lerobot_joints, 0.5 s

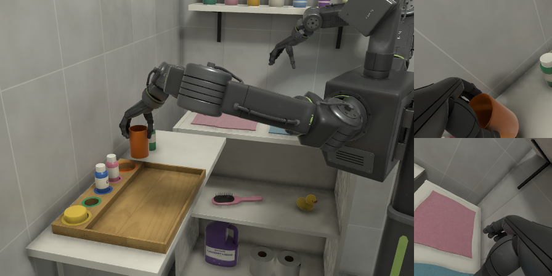R joints -3 130 10 113 110 -48 33, 482 -333 234, 0 0 -100, 100 0 0, 81, tips 13 -10 103, 18 89 104, 3 90 105, -11 90 102, -24 88 86. L joints 122 53 -125 98 72 -65 74, 594 315 114, 0 0 -100, -91 -42 0, 49, tips 13 -10 105, 18 -72 105, 3 -71 105, -11 -66 102, -23 -68 92. Torso joints 643. Base. Camera -192 1007 538, 56 -73 -39, -79 -62 2
{"right_j1.pos": -2.7, "right_j2.pos": 129.7, "right_j3.pos": 10.2, "right_j4.pos": 112.7, "right_j5.pos": 109.9, "right_j6.pos": -47.7, "right_j7.pos": 32.9, "right_grip.pos": 100, "right_thumb_x.pos": 12.5, "right_thumb_y.pos": -10.3, "right_thumb_z.pos": 103.3, "right_index_x.pos": 17.8, "right_index_y.pos": 89.0, "right_index_z.pos": 104.3, "right_middle_x.pos": 3.3, "right_middle_y.pos": 89.6, "right_middle_z.pos": 105.3, "right_ring_x.pos": -10.6, "right_ring_y.pos": 89.9, "right_ring_z.pos": 102.2, "right_little_x.pos": -23.7, "right_little_y.pos": 87.8, "right_little_z.pos": 85.8, "left_j1.pos": 121.9, "left_j2.pos": 52.7, "left_j3.pos": -125.0, "left_j4.pos": 97.6, "left_j5.pos": 71.8, "left_j6.pos": -64.7, "left_j7.pos": 73.6, "left_grip.pos": 61, "left_thumb_x.pos": 12.5, "left_thumb_y.pos": -10.3, "left_thumb_z.pos": 104.6, "left_index_x.pos": 17.8, "left_index_y.pos": -72.1, "left_index_z.pos": 105.0, "left_middle_x.pos": 3.0, "left_middle_y.pos": -71.5, "left_middle_z.pos": 105.3, "left_ring_x.pos": -10.7, "left_ring_y.pos": -66.2, "left_ring_z.pos": 102.2, "left_little_x.pos": -23.0, "left_little_y.pos": -67.8, "left_little_z.pos": 91.8, "t1.pos": 642.9, "forward.pos": 0.0, "left.pos": 0.0, "turn_left.pos": 0.0}

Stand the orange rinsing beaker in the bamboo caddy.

{"right_j1.pos": -2.7, "right_j2.pos": 129.7, "right_j3.pos": 10.2, "right_j4.pos": 112.7, "right_j5.pos": 109.8, "right_j6.pos": -47.7, "right_j7.pos": 32.9, "right_grip.pos": 100, "right_thumb_x.pos": 12.5, "right_thumb_y.pos": -10.3, "right_thumb_z.pos": 103.3, "right_index_x.pos": 17.8, "right_index_y.pos": 89.0, "right_index_z.pos": 104.3, "right_middle_x.pos": 3.3, "right_middle_y.pos": 89.6, "right_middle_z.pos": 105.3, "right_ring_x.pos": -10.6, "right_ring_y.pos": 89.9, "right_ring_z.pos": 102.2, "right_little_x.pos": -23.7, "right_little_y.pos": 87.8, "right_little_z.pos": 85.8, "left_j1.pos": 117.9, "left_j2.pos": 58.6, "left_j3.pos": -121.6, "left_j4.pos": 93.2, "left_j5.pos": 70.3, "left_j6.pos": -62.7, "left_j7.pos": 64.9, "left_grip.pos": 42, "left_thumb_x.pos": 13.3, "left_thumb_y.pos": -29.1, "left_thumb_z.pos": 101.6, "left_index_x.pos": 17.2, "left_index_y.pos": -61.4, "left_index_z.pos": 104.4, "left_middle_x.pos": 4.0, "left_middle_y.pos": -63.9, "left_middle_z.pos": 104.4, "left_ring_x.pos": -10.7, "left_ring_y.pos": -66.9, "left_ring_z.pos": 102.2, "left_little_x.pos": -23.0, "left_little_y.pos": -67.6, "left_little_z.pos": 91.8, "t1.pos": 643.0, "forward.pos": 0.0, "left.pos": 0.0, "turn_left.pos": 0.0}
